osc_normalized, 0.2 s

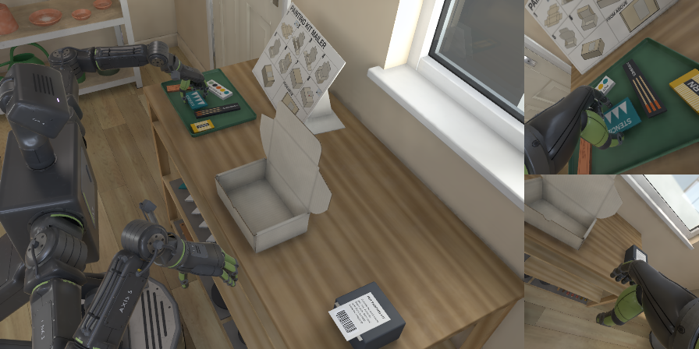R 339 -325 953, 0 -1 -100, 100 8 0, 78, tips 15 1 124, 21 93 126, 4 93 126, -12 94 122, -27 93 108. L 438 502 822, 0 0 -100, -98 -22 0, 35, tips 15 -13 124, 16 -82 125, 6 -44 69, -10 -41 61, -21 -39 56. Base. Camera 290 -902 1843, 20 68 -71, 97 -26 2

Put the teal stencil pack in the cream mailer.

[0.000, 0.000, 0.000, 0.000, 0.000, 0.000, -0.62, 0.000, 0.000, 0.000, 0.000, 0.000, 0.000, 0.000, 0.000, 0.000, 0.000, 0.000, 0.000, 0.000, 0.000, 0.000, -0.002, 0.001, 0.009, 0.000, 0.000, 0.000, 0.57, 0.000, 0.000, 0.000, 0.000, 0.000, 0.000, 0.000, 0.000, 0.000, 0.000, 0.000, 0.000, 0.000, 0.000, 0.000, 0.000, 0.000, 0.000]
